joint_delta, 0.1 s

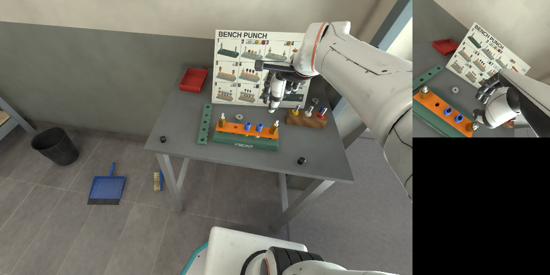R joints -3 -14 117 -10 46 -15, 551 50 160, -1 1 -100, 100 8 -1, 26, tips 21 43 177, 33 90 178, 9 90 178, -14 57 94, -30 56 85. Torso joints 376. Base. Camera 15 171 597, 62 12 -78, 19 -98 0

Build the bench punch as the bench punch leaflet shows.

R537539468460491563499t500500500i500499500r500500500l500500500 B500500500
